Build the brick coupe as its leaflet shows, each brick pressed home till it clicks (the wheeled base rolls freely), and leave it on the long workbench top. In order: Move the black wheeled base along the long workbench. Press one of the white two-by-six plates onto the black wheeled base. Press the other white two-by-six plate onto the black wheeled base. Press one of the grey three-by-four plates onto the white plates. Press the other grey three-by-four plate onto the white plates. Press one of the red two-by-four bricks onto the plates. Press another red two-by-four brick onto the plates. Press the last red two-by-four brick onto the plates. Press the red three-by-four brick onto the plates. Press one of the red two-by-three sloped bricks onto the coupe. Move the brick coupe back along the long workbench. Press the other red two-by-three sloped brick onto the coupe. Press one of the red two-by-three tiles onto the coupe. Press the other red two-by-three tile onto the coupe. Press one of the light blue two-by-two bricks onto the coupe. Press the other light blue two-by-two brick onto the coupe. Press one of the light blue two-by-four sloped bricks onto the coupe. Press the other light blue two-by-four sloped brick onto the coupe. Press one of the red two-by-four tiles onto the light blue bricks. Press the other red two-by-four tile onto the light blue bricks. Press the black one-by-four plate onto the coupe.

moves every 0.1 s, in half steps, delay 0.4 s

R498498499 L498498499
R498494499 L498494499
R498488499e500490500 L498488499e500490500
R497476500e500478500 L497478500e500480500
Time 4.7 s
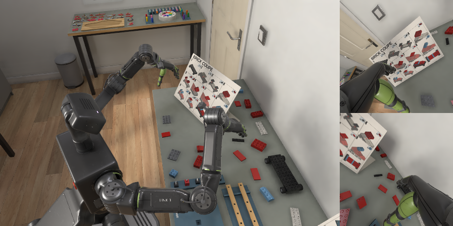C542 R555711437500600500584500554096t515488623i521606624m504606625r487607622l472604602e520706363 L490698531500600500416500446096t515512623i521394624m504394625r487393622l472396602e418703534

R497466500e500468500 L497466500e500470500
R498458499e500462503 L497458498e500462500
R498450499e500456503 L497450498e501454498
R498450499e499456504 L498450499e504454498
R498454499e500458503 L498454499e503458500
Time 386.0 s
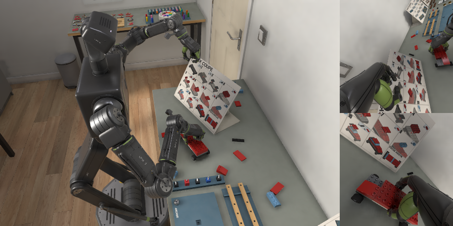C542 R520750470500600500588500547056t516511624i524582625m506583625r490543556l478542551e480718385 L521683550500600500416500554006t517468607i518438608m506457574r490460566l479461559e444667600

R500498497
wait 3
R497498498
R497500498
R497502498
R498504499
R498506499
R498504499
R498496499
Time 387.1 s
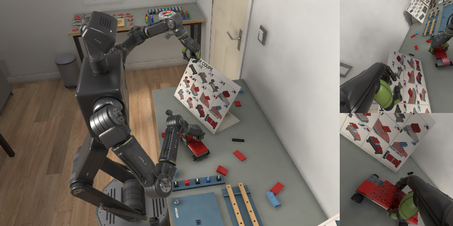C542 R519750470500600500588500547056t516511624i524582625m506583625r490543556l478542551e480718385 L521683550500600500416500554006t517468607i518438608m506457574r490460566l479461559e444667600

hold
hold
hold
hold
hold
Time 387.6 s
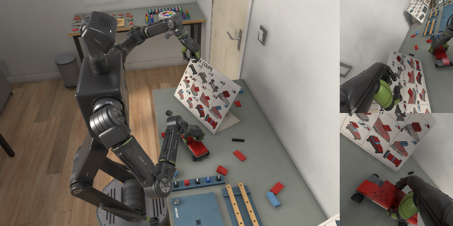C542 R519751470500600500588500547056t516511624i524582625m506583625r490543556l478542551e479719385 L521683550500600500416500554006t517468607i518438608m506457574r490460566l479461559e444667600

Rt502538491i499479497m499481496 L497484498500504500500t500505500i499496500
R497498498t500515499i500492500m500493499 L500470497500508500500t500510500i499491500
Rt500499500i500501500m500501500 L500464497500516500500
Rt500497500i499503500m500503500 L498464499501526498500
Rt500496500i499505500m500504500 L498464499498530499500
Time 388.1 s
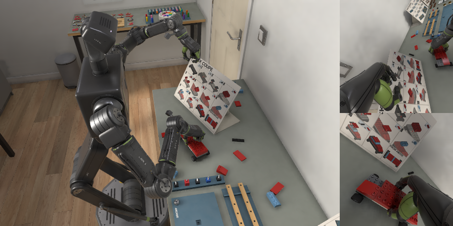C542 R519751470500600500588500547056t516511624i524582625m506583625r490543556l478542551e479719385 L521683550500600500416500554006t517468607i518438608m506457574r490460566l479461559e444667600

R498494499t500485499i500515500m500515500r500499502l500500502 L498466499498532499500
R500474497m500514500r500498506l501498505 L498476499500534500500
R500450493t500493500i500506500m500506500r500498504l500499503 L498490499500532500500
R507434470500496500500i500499500r500497504l501498505 L498506496500530500500
R514424448500490500500t500502501r500498504 L498518496500528500500
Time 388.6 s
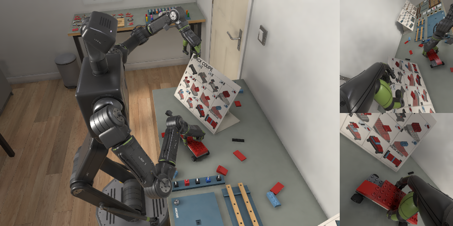C542 R519751470500600500588500547067t515506625i523588626m506587625r490543556l478542551e479719385 L522674550500600499429501570020t517478607i517429608m506457574r490460566l479461559e450666598

R521416436500488500500t500502500l501499504 L498518496500522500500
R524414433500488500500r500500502l500500502 L495512496500514500500
R525414434502488501500r500501502 L497506498500508500500
R523414437502486501500
R523416437500486500500
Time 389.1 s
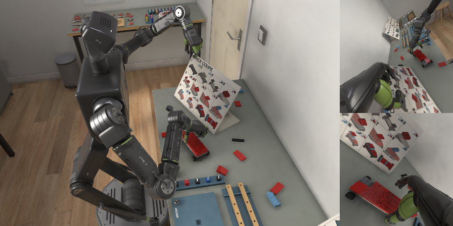C542 R522735462501600500586500551085t515496625i524596626m506597626r490539563l479539558e483713380 L522675550500600499452501588020t517478607i517429608m506457574r490460566l479461559e455667596

R523418437500488500500
R523420437499488502500
R521420436499488502500
R520418434500488500500
R521418436500488500500
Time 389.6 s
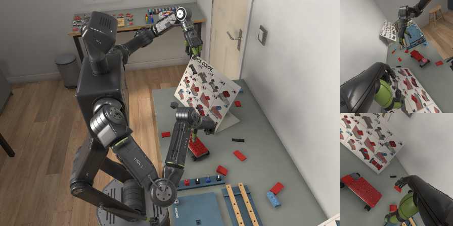C542 R529712445501600500579499561084t515497624i524596626m506597626r490540566l478539559e485697365 L522676550500600499457501590020t517478607i517429608m506457574r490460566l479461559e455668596

R522422434500490500500
R521432436502490501500
R517460448500492500500
R511486463500494500500
R504498481
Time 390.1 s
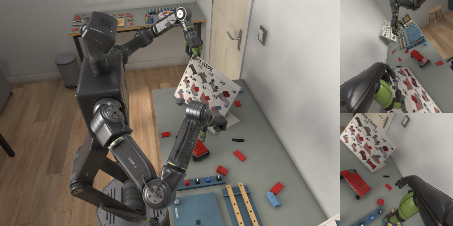C542 R535690427500600500572500570084t515497624i524596626m506597626r490540566l478539559e484684356 L522676550500600499457501590020t517478607i517429608m506457574r490460566l479461559e455668596

hold
hold
R497498500
hold
hold
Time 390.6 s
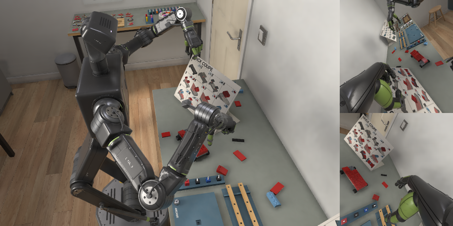C542 R539683417500600501568499574084t515497624i524596626m506597626r490540566l478539559e482679353 L522676550500600499457501590020t517478607i517429608m506457574r490460566l479461559e455668596

hold
R497498500
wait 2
B502499496
B509495485
B518489469
B526484454
B533479443
